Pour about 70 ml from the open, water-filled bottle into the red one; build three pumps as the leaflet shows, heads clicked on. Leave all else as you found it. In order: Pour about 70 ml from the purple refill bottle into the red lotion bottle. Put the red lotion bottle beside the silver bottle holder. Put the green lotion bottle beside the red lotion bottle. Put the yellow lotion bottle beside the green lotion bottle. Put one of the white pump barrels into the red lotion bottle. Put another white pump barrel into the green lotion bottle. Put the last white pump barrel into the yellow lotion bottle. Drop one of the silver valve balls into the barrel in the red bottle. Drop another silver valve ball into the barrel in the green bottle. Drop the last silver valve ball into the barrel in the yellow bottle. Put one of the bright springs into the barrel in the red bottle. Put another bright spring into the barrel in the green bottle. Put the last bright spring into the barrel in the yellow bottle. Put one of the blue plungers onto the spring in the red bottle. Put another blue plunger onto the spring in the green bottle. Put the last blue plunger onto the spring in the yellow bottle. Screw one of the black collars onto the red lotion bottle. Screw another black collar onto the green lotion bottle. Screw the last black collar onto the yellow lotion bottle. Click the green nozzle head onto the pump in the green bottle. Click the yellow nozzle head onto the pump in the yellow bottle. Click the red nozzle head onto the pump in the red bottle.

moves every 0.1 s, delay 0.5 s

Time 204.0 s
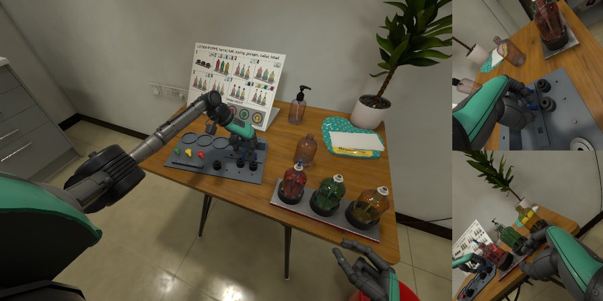C545 R558621290450514585586500551015t515532624i523561625m506562625r490540566l478539560e579586161 L508628376500600501401500511016t515469624i524437625m506438625r490460566l479461560e438576312 E527539

Lt500496500i500505500m500505500
hold
Lt500499499i500500499m500500499r500500499l500500499
hold
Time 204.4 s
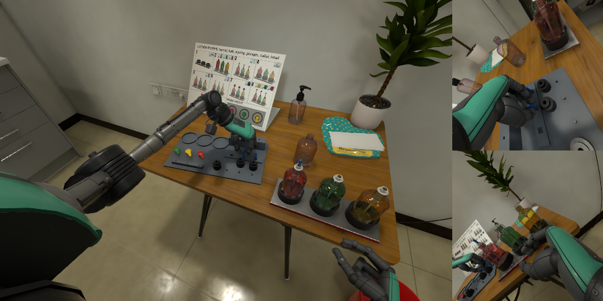C545 R558621290450514585586500551015t515532624i523561625m506562625r490540566l478539560e579586161 L508628376500600501401500511005t515464624i524444625m506444625r490460566l479461560e438576312 E527539

Lr500500498
Ll500500499
L500498499
L502488498499500499500
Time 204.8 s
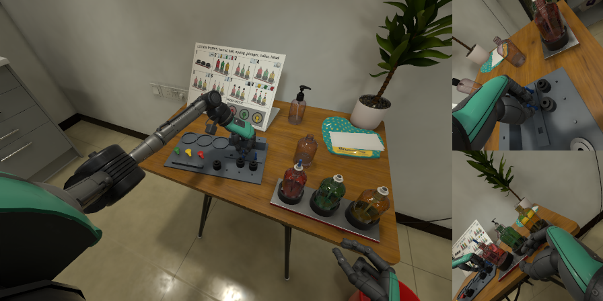C545 R558621290450514585586500551015t515532624i523561625m506562625r490540566l478539560e579586161 L508627376500600501401500511000t515462625i524448626m506448626r490460566l479461560e438576312 E527539

L505477495e493494503
L512470489500500497500
L519468481499500496500
L526469475498500495500
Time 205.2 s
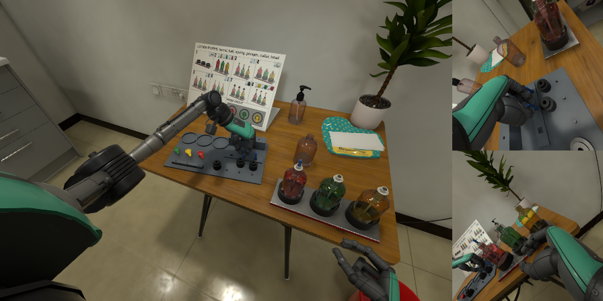C545 R558621290450514585586500551015t515532624i523561625m506562625r490540566l478539560e579586161 L508628376500600501401500510000t515461624i524446625m506447625r490460564l478461559e438576312 E527539

L529471471498500494500
L531473469498500494500
L532472469498500494500
L532473469498501494500
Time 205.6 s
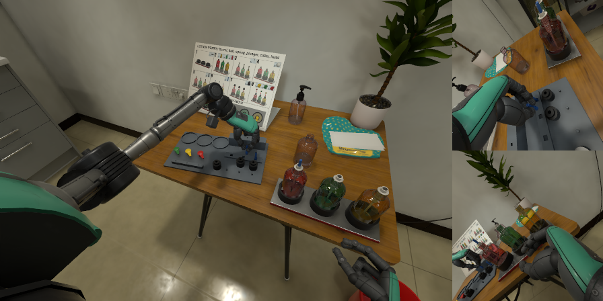C545 R558621290450514585586500551015t515532624i523561625m506562625r490540566l478539560e579586161 L512618372503600500401503510000t515461624i524446625m506447625r490460564l478461558e436574312 E527539

L532474469498500494500
L532474468499500493500
L532474468499500493500
L533478467498500494500
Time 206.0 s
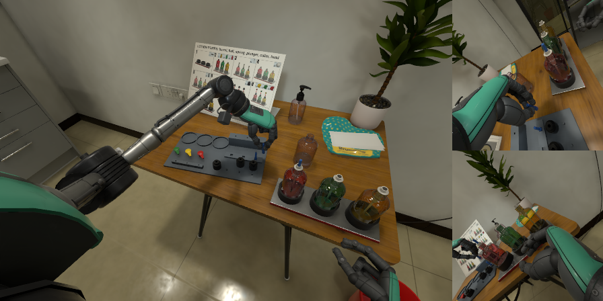C545 R558621290450514585586500551015t515532624i523561625m506562625r490540566l478539560e579586161 L524606360511599498401511510000t515461624i524446625m506447625r490460564l478461558e434576311 E527539

L534482466498500494500
L534488467499500494500
L532493469499500495500
L526497473499500496500
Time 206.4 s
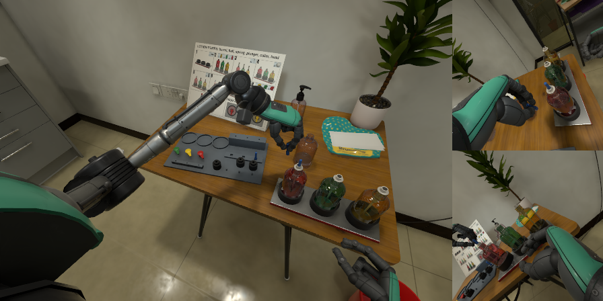C545 R558621290450514585586500551015t515532624i523561625m506562625r490540566l478539560e579586161 L537595347520598497403520510000t515461624i524446625m506447625r490460564l478461558e437578311 E527539

L520498479499500496500
L513503487
L508507492500500498500
L504507496
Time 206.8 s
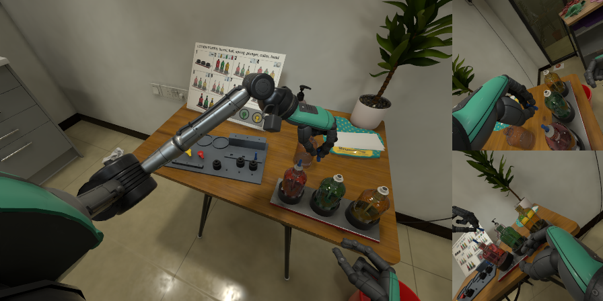C545 R558621290450514585586500551015t515532624i523561625m506562625r490540566l478539560e579586161 L551588333528596495404528509000t515461624i524446625m506447625r490460564l478461558e444580310 E527539

hold
hold
hold
L500502500503499500500
